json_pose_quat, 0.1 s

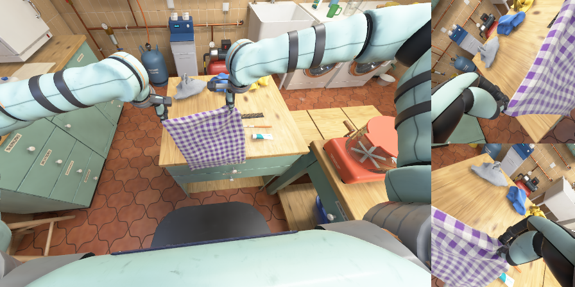R 464 -97 1056, -22 2 -98, 97 -7 -22, 0, tips 9 41 101, 18 45 104, 2 47 106. L 429 129 1055, -22 2 -97, -97 10 22, 0, tips 12 -49 98, 17 -36 101, 3 -43 104. Base. Head -6 54. Camera 98 -7 1423, 53 -6 -85, -10 -100 1
{"right": {"position": [0.464, -0.097, 1.056], "rotation": [0.082, -0.728, -0.676, 0.075], "gripper": 0.000, "thumb": [0.009, 0.041, 0.101], "index": [0.018, 0.045, 0.104], "middle": [0.002, 0.047, 0.106]}, "left": {"position": [0.429, 0.129, 1.055], "rotation": [0.078, 0.667, -0.736, -0.082], "gripper": 0.000, "thumb": [0.012, -0.049, 0.098], "index": [0.017, -0.036, 0.101], "middle": [0.003, -0.043, 0.104]}, "base": [0.000, 0.000, 0.000], "head": [-0.100, 0.949]}

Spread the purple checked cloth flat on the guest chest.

{"right": {"position": [0.439, -0.096, 1.078], "rotation": [0.092, -0.724, -0.678, 0.084], "thumb": [0.015, 0.057, 0.093], "index": [0.016, 0.032, 0.098], "middle": [0.004, 0.038, 0.101]}, "left": {"position": [0.413, 0.130, 1.076], "rotation": [0.084, 0.669, -0.733, -0.088], "thumb": [0.016, -0.059, 0.092], "index": [0.016, -0.028, 0.097], "middle": [0.004, -0.036, 0.100]}}
